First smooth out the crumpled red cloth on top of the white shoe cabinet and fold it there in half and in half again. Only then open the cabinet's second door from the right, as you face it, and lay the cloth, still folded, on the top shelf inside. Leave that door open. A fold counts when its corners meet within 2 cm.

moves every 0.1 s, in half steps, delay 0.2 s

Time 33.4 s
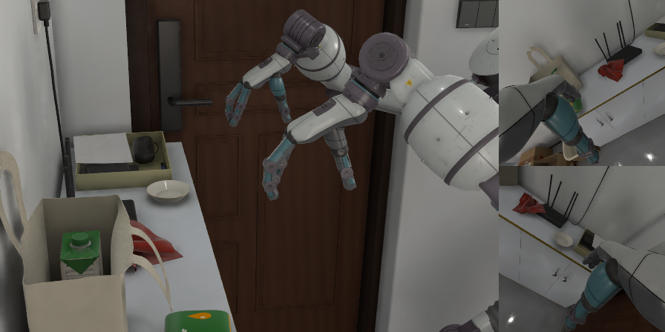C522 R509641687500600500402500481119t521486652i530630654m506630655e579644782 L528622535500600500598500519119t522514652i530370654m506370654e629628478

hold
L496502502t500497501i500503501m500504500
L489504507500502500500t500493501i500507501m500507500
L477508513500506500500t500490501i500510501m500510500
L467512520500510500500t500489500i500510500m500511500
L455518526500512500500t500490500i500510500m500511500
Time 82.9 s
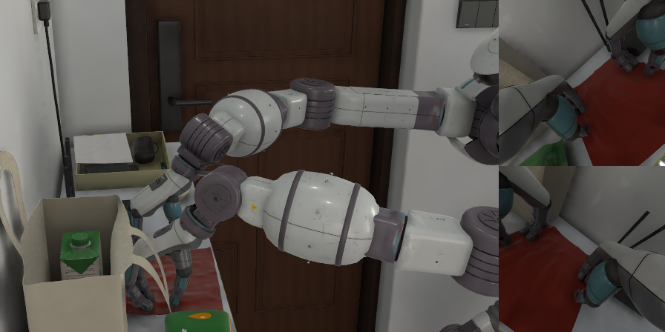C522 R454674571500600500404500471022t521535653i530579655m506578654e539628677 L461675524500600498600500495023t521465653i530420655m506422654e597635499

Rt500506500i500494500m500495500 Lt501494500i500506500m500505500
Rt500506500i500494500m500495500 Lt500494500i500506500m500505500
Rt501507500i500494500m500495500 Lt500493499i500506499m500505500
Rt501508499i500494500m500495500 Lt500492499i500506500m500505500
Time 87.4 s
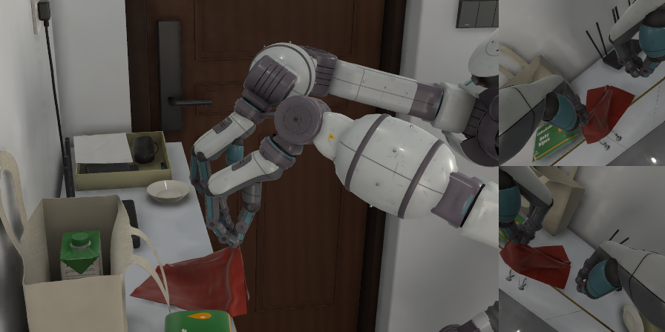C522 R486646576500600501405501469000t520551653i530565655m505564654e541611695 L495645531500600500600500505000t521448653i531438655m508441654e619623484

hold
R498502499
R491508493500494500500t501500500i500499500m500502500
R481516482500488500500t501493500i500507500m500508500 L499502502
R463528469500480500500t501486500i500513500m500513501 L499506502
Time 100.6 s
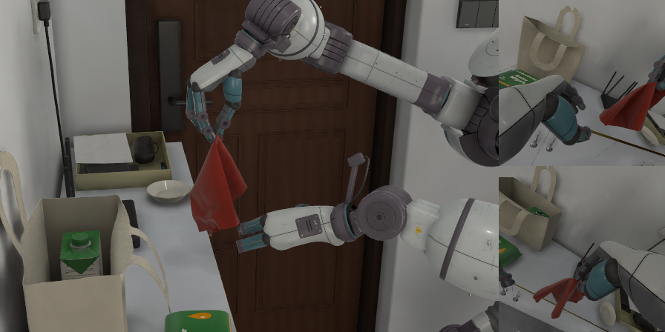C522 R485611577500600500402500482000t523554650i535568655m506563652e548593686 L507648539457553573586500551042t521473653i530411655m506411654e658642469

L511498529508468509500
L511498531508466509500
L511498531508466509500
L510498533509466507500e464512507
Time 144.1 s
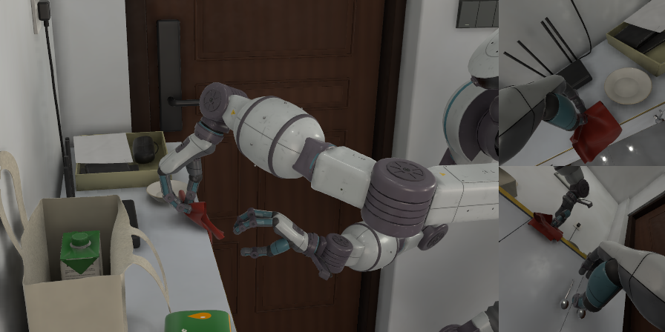C522 R499717662404527499473404500048t521524653i530592654m506593654e640747743 L464669612514599503597486521000t523445653i530426652m504440654e567630540

L462512493499500504500
L477510497t502469485m503510495
L488504499t501480490i499510497m502504497
Lt499500497i499502500m501492499
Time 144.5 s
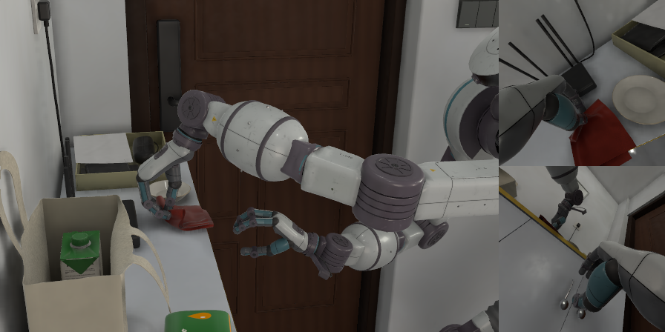C522 R499717662404527499473404500048t521524653i530592654m506593654e641746743 L454671610514599503597486521000t523445653i530426652m504440654e564631547

L500494500t497514500i500498502m500486500
L503494500t496509502i500505502m500492501
L502494501t497512503i500502502m500492502
L502494501t499508501i500498500m500494500
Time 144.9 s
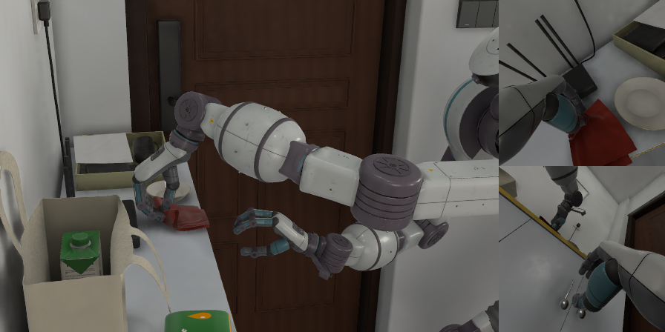C522 R499717662404527499473404500048t521524653i530592654m506593654e641746743 L452672610512599503597487521000t524448651i530426653m506433653e564631548

L502490501t500509500i500492500m500492500
L503484500t500499500i500500499m500501500
L503474500t500499500i500499500m500501500
L503466500499502502500t500500499i500499500m500499500
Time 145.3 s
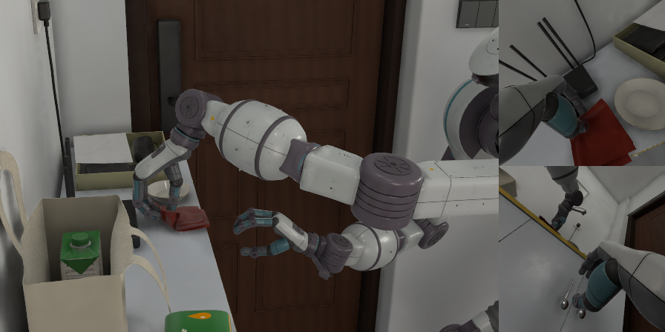C522 R499717662404527499473404500048t521524653i530592654m506593654e641746743 L452670610512599503597487521017t521461654i530424655m506423654e564630548

L505462496500508503500t500506499i500494500m500494500
L509462492500516503500t500509500i500491500m500491500
L511468486502524504500i500493500
L512476484501532506500e517498458
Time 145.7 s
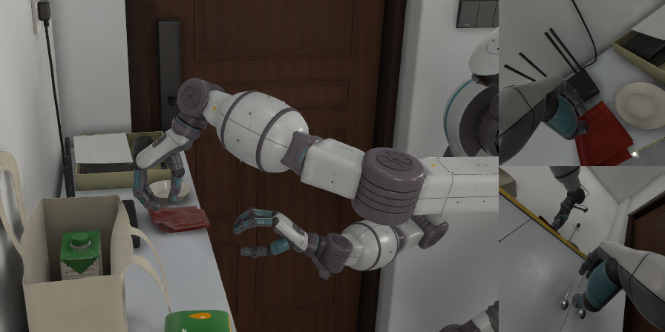C522 R499717662404527499473404500048t521524653i530592654m506593654e641746743 L453663610511599502598489518020t521462653i530422655m506421654e565628547

L513482483501536506500e520500455
L513480483502534507500
L513478483502534507500
L513480483501536506500
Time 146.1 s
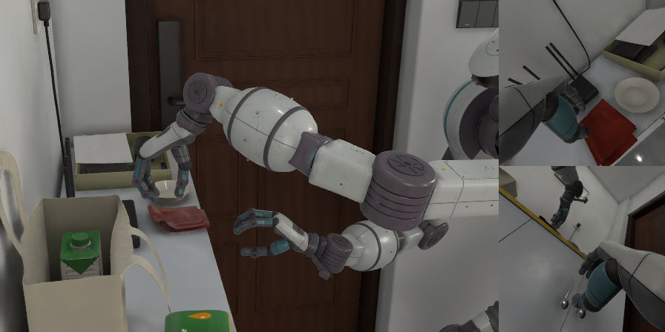C522 R499717662404527499473404500048t521524653i530592654m506593654e641747743 L456658607507600500600493496033t521469653i530415655m506415654e568627539

L512482484501534506500
L511484486504530505500
L510488487502524504500
L506492492500516503500
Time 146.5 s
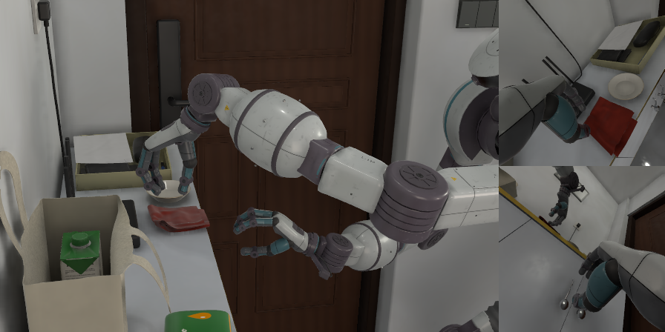C522 R499717662404527499473404500048t521524653i530592654m506593654e641747743 L458653603502600499595498470034t521469653i530415655m506415654e571629532

L502496497
hold
hold
hold
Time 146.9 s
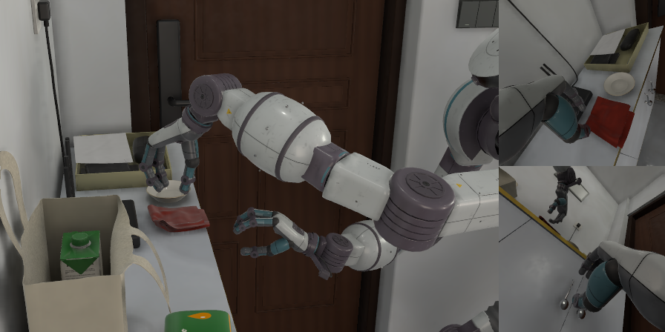C522 R499717662404527499473404500048t521524653i530592654m506593654e641747743 L460651601499600500591501459034t521469653i530415655m506415654e573630529

L505506509499504502500t500503500i500498500m500498500
L511512521496506505500t500504500i500497500m500497500e500500497
L516522538492510507500e501502498
L524528551489514511500
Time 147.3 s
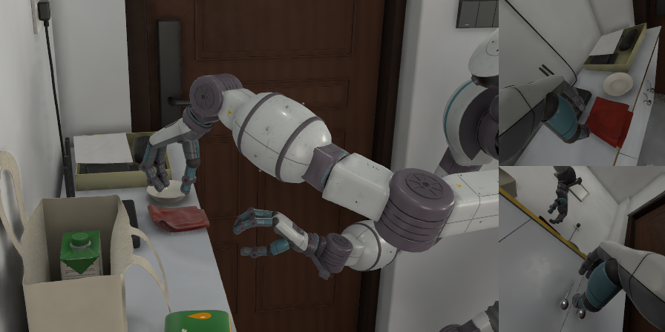C522 R499717662404527499473404500048t521524653i530592654m506593654e641747743 L461652603499600499590501457036t521470653i530414655m506414654e573631529

L531534564486516515500
L535544570485518516500
L531544564487516513500
L524540551490512510500
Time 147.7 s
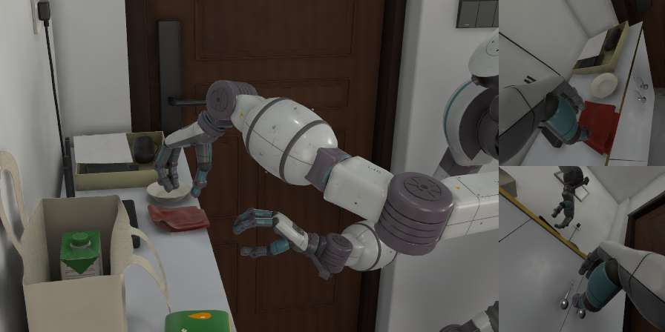C522 R499717662404527499473404500048t521524653i530592654m506593654e641747743 L465657612491599492586504449040t521472653i530412655m506412654e573632529

L515538532492508507500e498508503
L509538517498506503500
L504532505
L502526501500500500500
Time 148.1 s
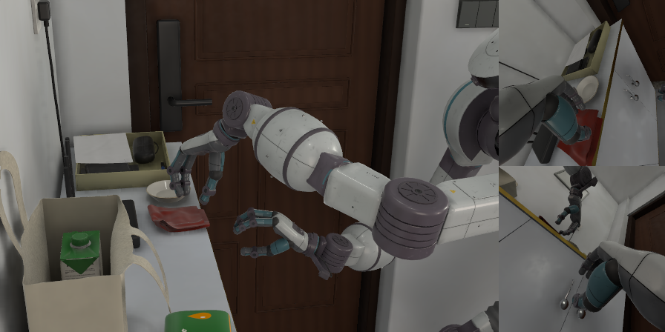C522 R499717662404527499473404500048t521524653i530592654m506593654e640747743 L470667624481597485580506440040t521472653i530412655m506412654e572636530

L500518500
L500512500
hold
hold
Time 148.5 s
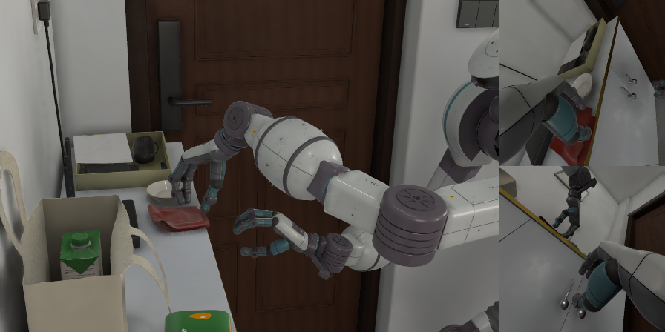C522 R499717662404527499473404500048t521524653i530592654m506593654e640747743 L470672624481597485580506440040t521472653i530412655m506412654e572639530

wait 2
L500502500
L500506500
L500506500
L500506500
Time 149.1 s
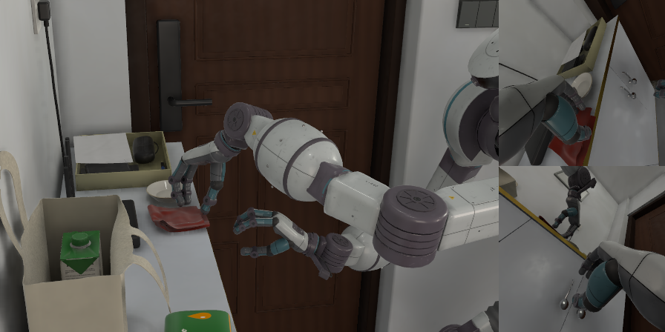C522 R499717662404527499473404500048t521524653i530592654m506593654e640747743 L470673624481597485580506440040t521472653i530412655m506412654e572639529

L500504500
L500506500
L500506500
L500506500t500498500i500501500
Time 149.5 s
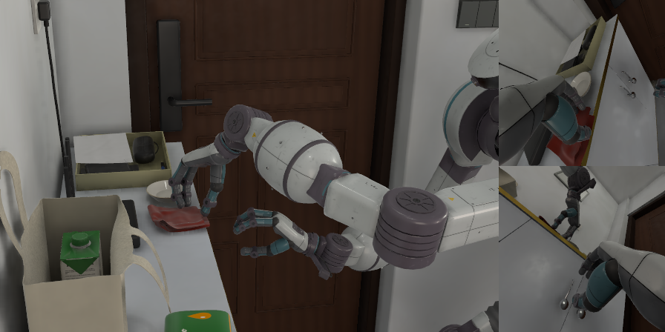C522 R499717662404527499473404500048t521524653i530592654m506593654e640747743 L470674624481597485580506440040t521472653i530412655m506412654e572640529

L499506502t501492498i500505499m500502499
L495506504t502482496i500511497m500506498
L495506504t503472492i500518495m500509497
L495506504t503470490i500518495m500509497
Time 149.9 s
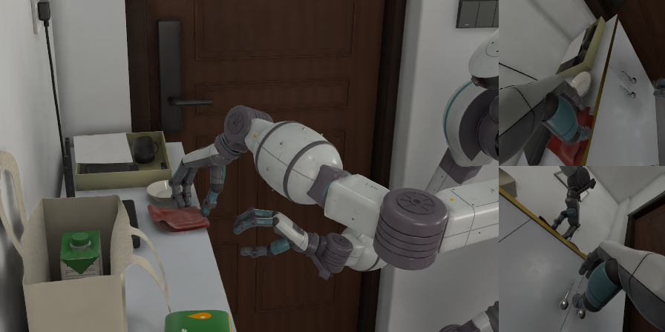C522 R499717662404527499473404500048t521524653i530592654m506593654e640747743 L470675624480597485580507440038t521471653i530413654m506412654e572640529

L495504504t502478492i500513496m500508498
L496500502t501489496i500509498m500506499
L499502502t501491498i500508499
L499504502t500495499i500507499m500502501
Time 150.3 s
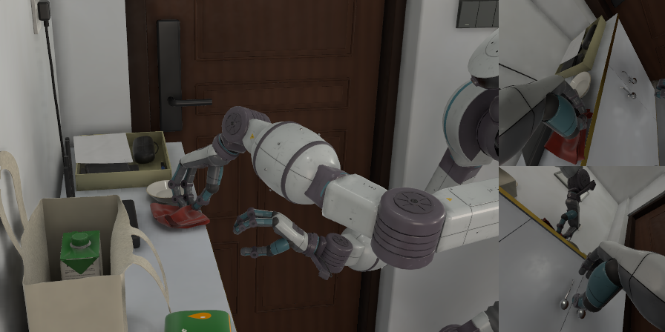C522 R499717662404527499473404500048t521524653i530592654m506593654e640747743 L469675625481597485580506440001t523447647i530428651m506423651e571640531

Lt500498501i500504500m500500502
Lt499502502i500502500
Lt499504503i500500501m500499502
Lt499505502
Lt499505502i500498501
hold
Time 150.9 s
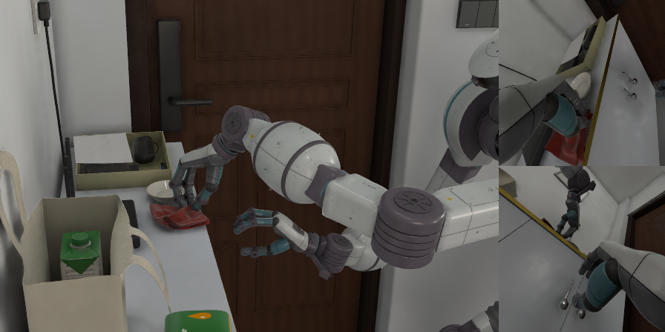C522 R499717662404527499473404500048t521524653i530592654m506593654e640747743 L469675625480597485580507440002t522449650i530429652m506426653e571641531

Lt500504501i500497501
Lt500504501
Lt500505502
Li500497502
L498500499t500505502i500496502m500499501
Li500497501
L498500499
L500496500t500506500i500495500m500497500
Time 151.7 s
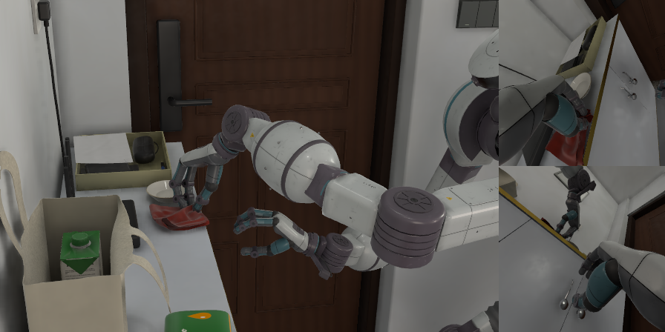C522 R499717662404527499473404500048t521524653i530592654m506593654e640747743 L469674625481597485580507440008t521454652i530427654m506425654e571640531

L500494500t500511501i500491501m500493500
L500492500t500512500i500490500m500491500
L500492500i500493500
L500492500501500498500
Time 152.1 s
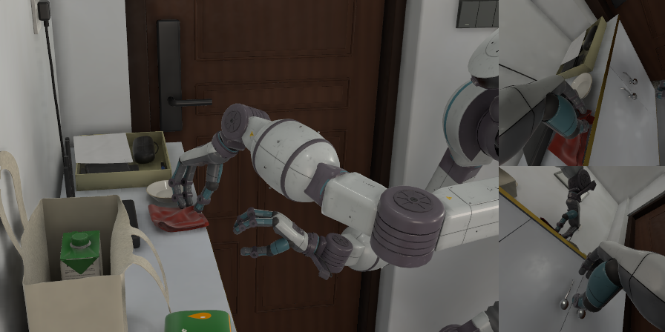C522 R499717662404527499473404500048t521524653i530592654m506593654e640747743 L469674625481597485580506440019t521461653i530422654m506421655e571640531

L500486497504498495500t500501500i500500501m500501500
L499474489509492489500t500502500i500499500m500499500
L496462482512488484500
L494458472512488484500
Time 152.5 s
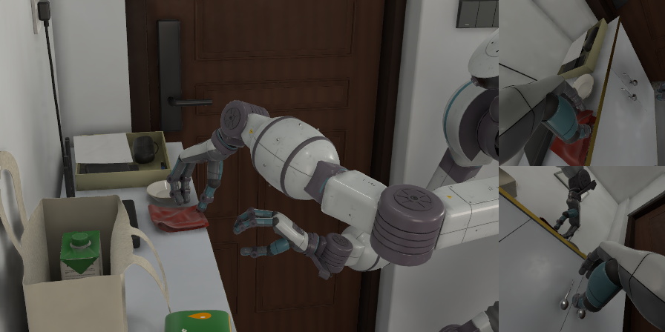C522 R499717662404527499473404500048t521524653i530592654m506593654e640747743 L469672625482597486580506441033t521469653i530415655m506415655e571639531

L489460461512488484500
L482462448510488487500e509482489
L480468444509490492500e508482486
L483474454508492493500
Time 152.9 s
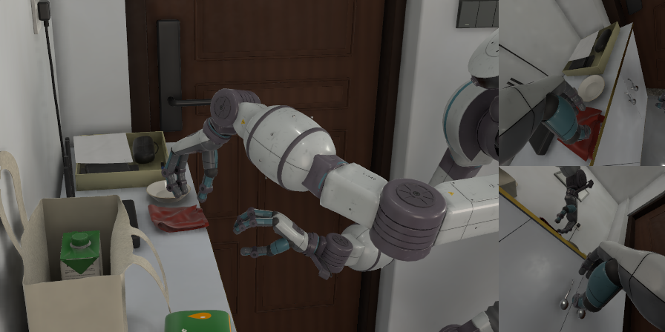C522 R499717663404527499473404500048t521524653i530592654m506593654e640747743 L468663619495600494586502448036t521470653i530414654m506414655e571636531

L489486469
L493492487501498498500
hold
L500500500
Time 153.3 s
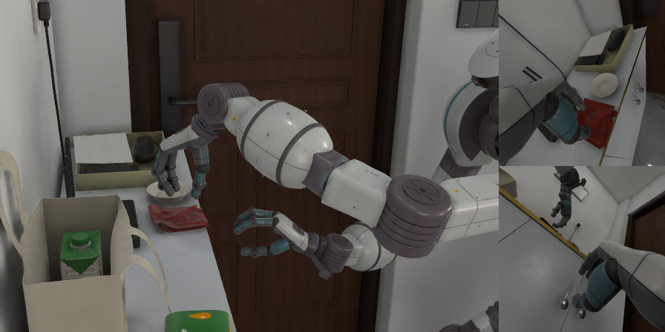C522 R499717662404527499473404500048t521524653i530592654m506593654e640747743 L465658610500600500588500453036t521470653i530414654m506414655e572634529

hold
L502500501499498502500
L502502504500494503500
L503504510502488507500
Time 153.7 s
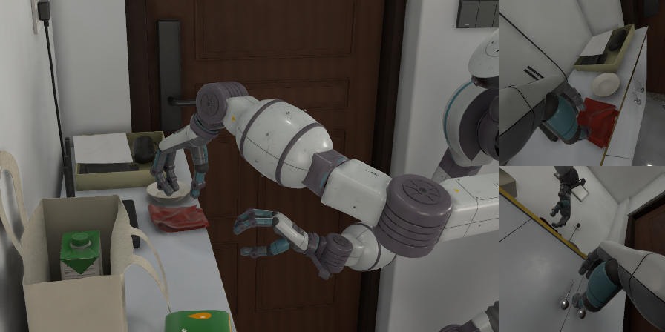C522 R499717662404527499473404500048t521524653i530592654m506593654e640747743 L464657609500600500589499454036t521470653i530414654m506414655e572634529

L505508516503482512500
L509510525504474518500
L511512529503468522500
L511514531503464522500
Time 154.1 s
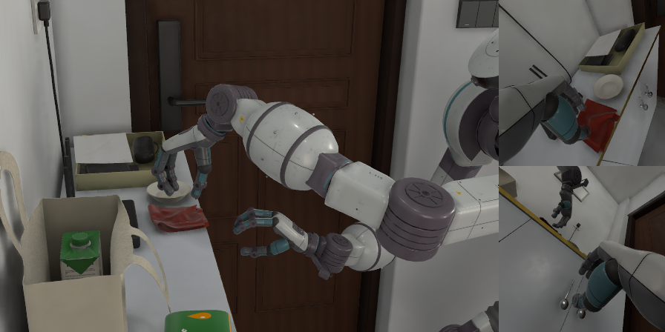C522 R499717662404527499473404500048t521524653i530592654m506593654e640747743 L465659612493600501593506464036t521470653i530414654m506414655e573635527

L513516533504462524500
L511514534504464524500e493508512
L510516530503466522500e489508517
L508518526502470520500e486512525
